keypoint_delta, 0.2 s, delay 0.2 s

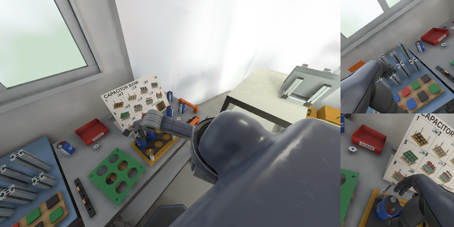R -168 535 363, -10 99 -7, -61 0 79, 57, tips 15 10 125, 24 83 125, 6 83 125, -10 42 65, -22 40 59. L -490 400 -70, 1 98 21, 66 15 -74, 96, tips 15 12 123, 21 -106 124, 4 -106 125, -13 -107 122, -28 -104 102. Base. Head -48 45. Camera 643, 0 70 71, 100 0 0

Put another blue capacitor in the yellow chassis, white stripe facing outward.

R498418501503500496497500503t500500500i501500500m500500500r500499501l501500499 L500500500 B500500500
